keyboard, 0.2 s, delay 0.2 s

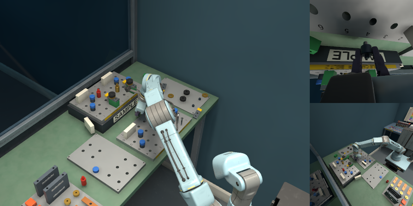R -42 1148 1267, -32 94 7, -18 1 -98, 24. Base. Camera 2070, 2 66 75, 100 -4 0

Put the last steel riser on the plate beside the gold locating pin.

> d42 r5 w7 q18 x10
